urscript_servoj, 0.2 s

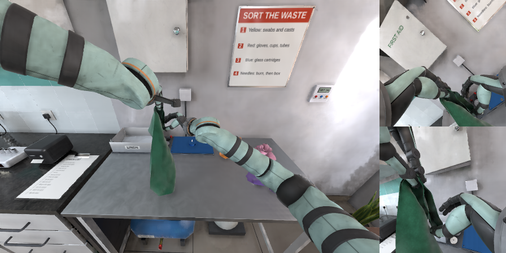R joints 68 24 -41 93 48 -51 105, 558 118 351, 12 89 -44, 97 0 25, 37, tips 13 14 105, 18 64 105, 3 64 105. L joints 160 49 -138 114 83 -53 122, 521 118 441, 48 5 -88, -87 -9 -48, 0, tips 11 -35 105, 19 -42 106, 3 -46 104. Torso joints 334. Base. Head 2 27. Camera 109 3 599, 87 2 -50, 3 -100 0
servoj([1.1832, 0.4111, -0.7198, 1.6263, 0.8362, -0.8896, 1.8278]) # right
rq_move(136) # right
set_thumb([0.013, 0.014, 0.105]) # right
set_index([0.018, 0.064, 0.105]) # right
set_middle([0.003, 0.064, 0.105]) # right
servoj([2.7914, 0.8508, -2.4096, 1.9880, 1.4487, -0.9315, 2.1319]) # left
rq_move(255) # left
set_thumb([0.011, -0.035, 0.105]) # left
set_index([0.019, -0.042, 0.106]) # left
set_middle([0.003, -0.046, 0.104]) # left
set_torso([0.334])
set_base([0.000, 0.000, 0.0000])
set_head([0.0262, 0.4730])

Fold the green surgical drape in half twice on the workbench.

servoj([1.1709, 0.3778, -0.7283, 1.6020, 0.7937, -0.8727, 1.8264]) # right
set_thumb([0.013, 0.015, 0.105]) # right
set_thumb([0.014, -0.056, 0.097]) # left
set_index([0.016, -0.027, 0.098]) # left
set_middle([0.004, -0.043, 0.103]) # left
